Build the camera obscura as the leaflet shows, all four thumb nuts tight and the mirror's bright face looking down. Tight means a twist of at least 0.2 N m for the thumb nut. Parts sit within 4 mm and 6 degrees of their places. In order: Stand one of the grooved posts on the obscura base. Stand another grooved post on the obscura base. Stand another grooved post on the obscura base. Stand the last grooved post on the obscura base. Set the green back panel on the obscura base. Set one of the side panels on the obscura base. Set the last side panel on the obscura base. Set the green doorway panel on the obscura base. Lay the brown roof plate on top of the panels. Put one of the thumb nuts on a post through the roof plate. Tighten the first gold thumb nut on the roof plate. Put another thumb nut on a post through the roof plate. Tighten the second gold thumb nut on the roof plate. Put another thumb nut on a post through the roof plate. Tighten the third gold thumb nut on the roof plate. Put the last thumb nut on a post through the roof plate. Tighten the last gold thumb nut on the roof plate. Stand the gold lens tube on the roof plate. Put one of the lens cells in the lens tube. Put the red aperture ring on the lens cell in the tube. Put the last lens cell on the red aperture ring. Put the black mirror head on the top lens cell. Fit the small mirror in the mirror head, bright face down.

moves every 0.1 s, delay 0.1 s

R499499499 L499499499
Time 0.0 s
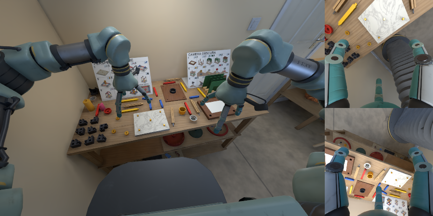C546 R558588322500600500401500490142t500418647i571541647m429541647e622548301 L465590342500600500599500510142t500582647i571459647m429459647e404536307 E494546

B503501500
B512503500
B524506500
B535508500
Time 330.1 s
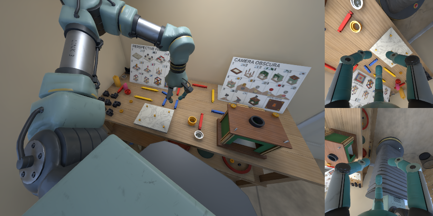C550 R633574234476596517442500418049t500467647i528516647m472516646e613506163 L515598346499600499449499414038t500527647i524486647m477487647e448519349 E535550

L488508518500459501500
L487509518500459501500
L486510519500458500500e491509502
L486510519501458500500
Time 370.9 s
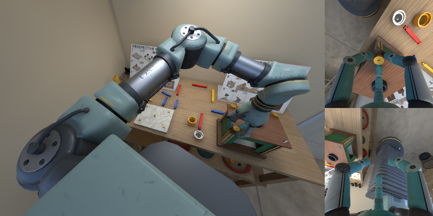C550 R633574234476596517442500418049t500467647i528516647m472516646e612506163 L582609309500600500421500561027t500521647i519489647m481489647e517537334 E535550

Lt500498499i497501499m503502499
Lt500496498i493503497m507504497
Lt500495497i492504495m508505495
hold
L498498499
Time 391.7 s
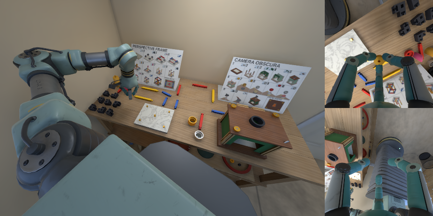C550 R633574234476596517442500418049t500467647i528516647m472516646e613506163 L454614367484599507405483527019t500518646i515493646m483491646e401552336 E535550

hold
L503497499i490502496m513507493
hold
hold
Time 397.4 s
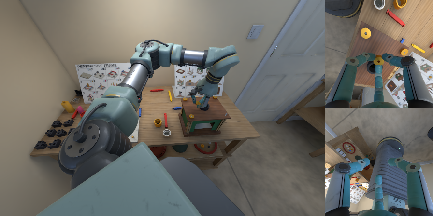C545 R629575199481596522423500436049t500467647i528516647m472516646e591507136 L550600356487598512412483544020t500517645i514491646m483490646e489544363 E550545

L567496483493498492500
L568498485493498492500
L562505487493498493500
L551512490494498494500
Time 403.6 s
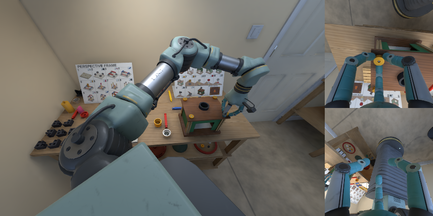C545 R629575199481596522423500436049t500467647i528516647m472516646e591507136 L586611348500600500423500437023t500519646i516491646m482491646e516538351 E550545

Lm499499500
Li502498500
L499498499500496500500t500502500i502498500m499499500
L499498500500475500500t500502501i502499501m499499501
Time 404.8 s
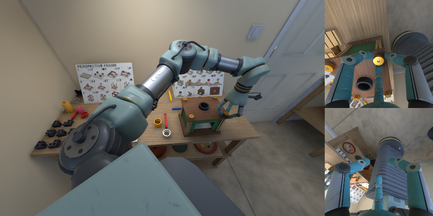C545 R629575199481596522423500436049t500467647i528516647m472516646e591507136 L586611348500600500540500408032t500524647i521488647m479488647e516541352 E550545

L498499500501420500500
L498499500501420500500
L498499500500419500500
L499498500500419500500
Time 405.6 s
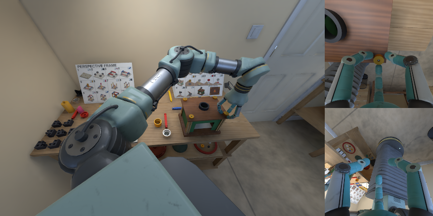C545 R629576199481596522423500436049t500467647i528516647m472516646e591507136 L586611348500600500573500568033t500524647i521488647m479488647e516545353 E550545

L499499500501420500500
L499498499500420500500e503514500
L499498499500420500500
L498498500500420500500
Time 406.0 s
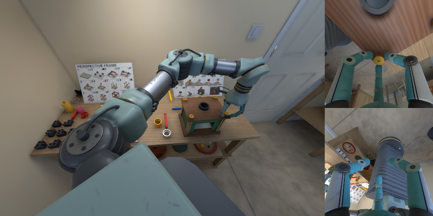C545 R629576199481596522423500436049t500467647i528516647m472516646e591507136 L586611348500600500493500600033t500524647i521488647m479488647e515548353 E550545

L498499500500419500500
L498499501500419500500
L499499500500423500500t500496500i496502500m503502500
L499499501500445500500t500495500i495502500m504503500
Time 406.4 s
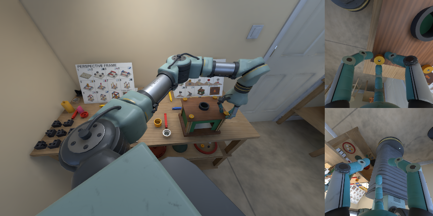C545 R629575199481596522423500436049t500467647i528516647m472516646e591507136 L586611348500600500418500557032t500524647i521488647m479488647e515553354 E550545

L499499500500469500500t500495500i495502500m504503500
Lt500495500i495503500m504503500
Lt500498499i497502499m502501499
Lt500495498i493504497m506503497
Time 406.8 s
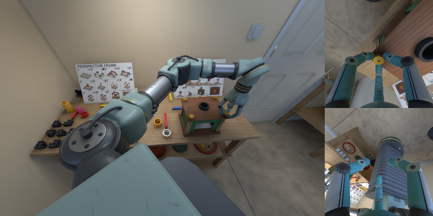C545 R629575199481596522423500436049t500467647i528516647m472516646e591507136 L586611348500600500402500522022t500519647i517490647m483491647e515555354 E550545

Lt500493497i491505495m508505496
Lt500493497m508505496
hold
Lm508504496
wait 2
L498498500500525500500t500494497m507503497
L498498499500550500500
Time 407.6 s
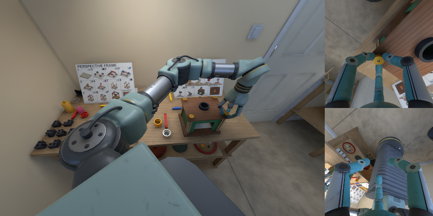C545 R629575199481596522423500436049t500467647i528516647m472516646e591507136 L586611348500600500403500522020t500518646i516491646m484491646e515555354 E550545

L498498499500571500500
L498498499500578500500
L498498500500579500500t500494497i492506495m509503496
L498499500500580500500t500493497i491507495m511504495
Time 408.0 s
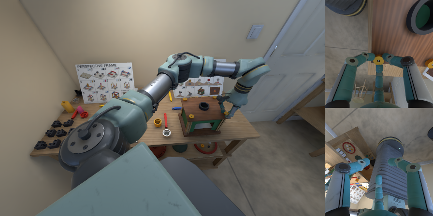C545 R629575199481596522423500436049t500467647i528516647m472516646e591507136 L586611348499600500443500582020t500518646i515490646m484492646e515552353 E550545

L498498500500580500500t500492496i490508494m512504494
L498498500500580500500
L498498500500580500500
L498498500499580500500
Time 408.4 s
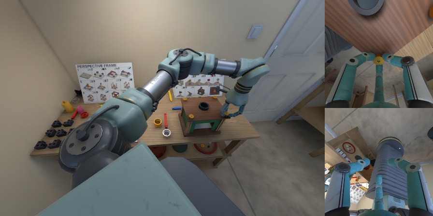C545 R629575199481596522423500436049t500467647i528516647m472516646e591507136 L586611348499600500528500596020t500518646i515491646m484492646e515548353 E550545

L498498500499581500500
L498498500500581500500
L498498500500581499500
L498498500500580499500
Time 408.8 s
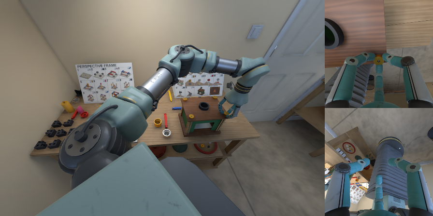C545 R629575199481596522423500436049t500467647i528516647m472516646e591507136 L586611348499600500593500537020t500518646i515491646m484492646e516545352 E550545

L498498501500580500500
L499498501500580500500
L499498501500580500500
L498498500499580500500
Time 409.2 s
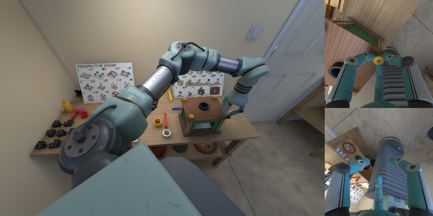C545 R629575199481596522423500436049t500467647i528516647m472516646e591507136 L586611348500600500592500461020t500518646i515491646m484492646e516542352 E550545

L498498500500581500500m512503495
L498498500500581500500
L498498500500581500500
L498498500499580500500
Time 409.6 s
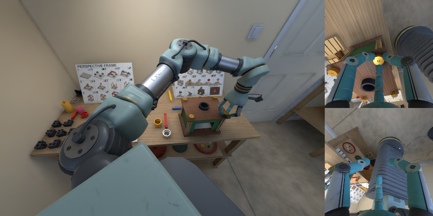C545 R629575199481596522423500436049t500467647i528516647m472516646e591507136 L586611348500600500516500401020t500518646i516491646m484492646e516540351 E550545

L499498500499580500500
L499498500500576500500t500494498i492506496m509502497
L499498499500556499500t500498499i497502499m503501499
Lt500501500i501500500m499500500
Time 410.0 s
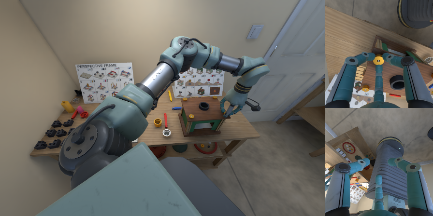C545 R629575199481596522423500436049t500467647i528516647m472516646e591507136 L586611348500600500435500424020t500518646i516491646m484491646e516538351 E550545

L498498499500512500500t500502500i502499500m498499500
L498498500t500503500i503499500m498498500
Lt500503500i503499500m498498500
hold
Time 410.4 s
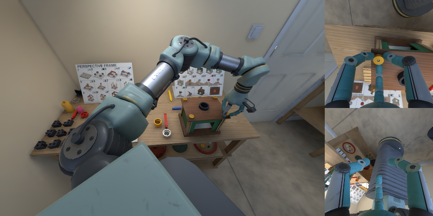C545 R629575199481596522423500436049t500467647i528516647m472516646e591507136 L586611348500600500422500437027t500521646i519489647m481490646e516538351 E550545

Lt500502500i502499500m498498500
L498499500500496500500t500502500
L498499500500477500500i501499500
L498499500500454500500m499499500
L499499500500436500500
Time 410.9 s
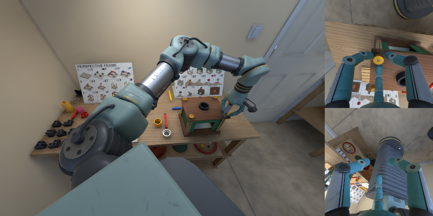C545 R629575199481596522423500436049t500467647i528516647m472516646e591507136 L586611348500600500430500429031t500524646i521488647m480488646e516538350 E550545

L499499500500428500500e501509501
L499499500500426499500
L498499500500426499500
L498499500500426499500
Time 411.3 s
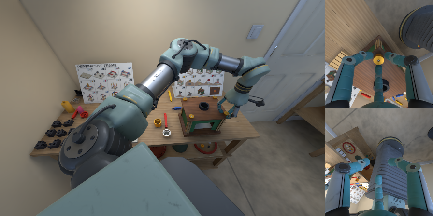C545 R629575199481596522423500436049t500467647i528516647m472516646e591507136 L586611348500600500501500400032t500524646i521488647m479488646e516539351 E550545

L498499500500426500500
L498499500500425500500
L498499500500425500500
L499499500500425500500
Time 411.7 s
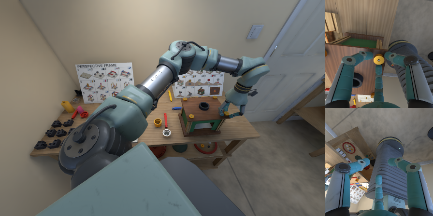C545 R629575199481596522423500436049t500467647i528516647m472516646e591507136 L586611348500600500567500426032t500524646i521488647m479488646e516541352 E550545

L499499500500426500500
L499499500500426500500
L498499500500426500500
L498498500500425500500
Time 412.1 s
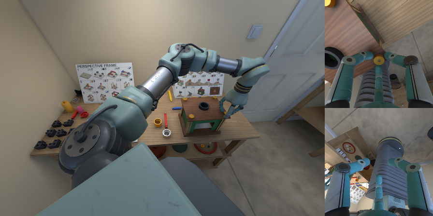C545 R629575199481596522423500436049t500467647i528516647m472516646e591507136 L586611348500600500600500499032t500524646i521488647m479488646e516543352 E550545

L498498500500425500500
L498499499500425500500
L498499499500425500500e502513501
L498499499500426500500
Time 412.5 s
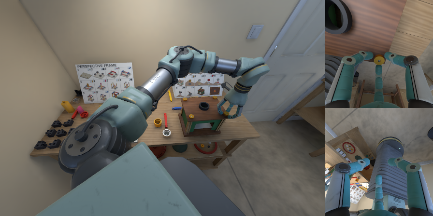C545 R629575199481596522423500436049t500467647i528516647m472516646e591507136 L586611348500600500559500580032t500524646i521488647m479488646e515545353 E550545

L498498500500426500500
L498499500500426500500
L499499500500425500500
L499499500500425500500
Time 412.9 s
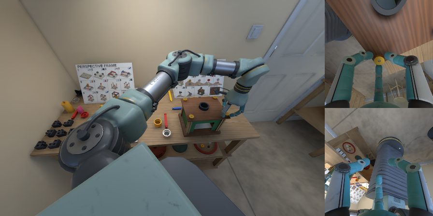C545 R629576199481596522423500436049t500467647i528516647m472516646e591507136 L586611348500600500481500598032t500524646i521488647m479488646e515549353 E550545

L499499500500425500500
L498499500500426500500
L498499500500426500500
L498499500500426500500
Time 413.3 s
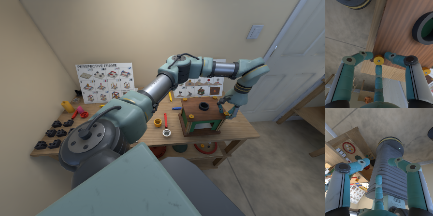C545 R629576199481596522423500436049t500467647i528516647m472516646e591507136 L586611348500600500414500552032t500524646i521488647m479488646e515553354 E550545

L498499500500429500500t500497500i496502500m503502500
L498499500500448500500t500496500i496503500m504502500
Li496503500m504502500
Lt500496500i496503500m504502500
